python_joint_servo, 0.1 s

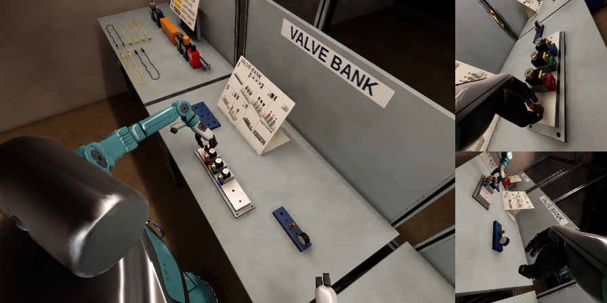R joints 7 28 8 111 71 -63 -60, 481 -260 172, 50 18 -85, 45 78 44, 30, tips 15 24 125, 24 69 125, 6 69 125. L joints 22 48 -6 68 81 -73 -67, 457 457 61, 0 0 -100, -66 75 0, 20, tips 16 -29 124, 23 -63 125, 6 -65 126. Torso joints 410. Base. Camera 182 -229 977, 30 53 -79, 87 -49 0
right.servo_j([0.119, 0.492, 0.143, 1.935, 1.241, -1.096, -1.044])
right.gripper.move(0.030)
right.move_thumb(0.015, 0.024, 0.125)
right.move_index(0.024, 0.069, 0.125)
right.move_middle(0.006, 0.069, 0.125)
left.servo_j([0.383, 0.845, -0.101, 1.185, 1.418, -1.271, -1.168])
left.gripper.move(0.020)
left.move_thumb(0.016, -0.029, 0.124)
left.move_index(0.023, -0.063, 0.125)
left.move_middle(0.006, -0.065, 0.126)
torso.move(0.410)
base.move(0.000, 0.000, 0.000)

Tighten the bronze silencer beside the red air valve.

right.move_thumb(0.015, 0.024, 0.124)
right.move_index(0.024, 0.069, 0.126)
left.servo_j([0.384, 0.844, -0.101, 1.184, 1.417, -1.271, -1.169])
left.move_index(0.023, -0.064, 0.126)
left.move_middle(0.006, -0.066, 0.126)
